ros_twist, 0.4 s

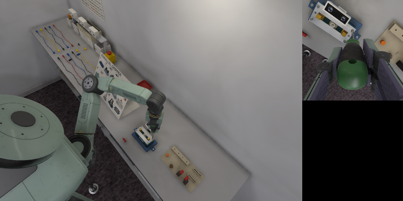R 588 -146 235, 0 0 -100, 49 -87 0, 30. Base. Camera 232 -424 1094, 45 39 -81, 68 -73 3

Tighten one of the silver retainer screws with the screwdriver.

twist: {linear: {x: 0.000, y: 0.000, z: -0.011}, angular: {x: 0.01, y: -0.01, z: 0.06}}
gripper: {position: 0.000}
cmd_vel: {linear: {x: 0.000, y: 0.000}, angular: {z: 0.000}}
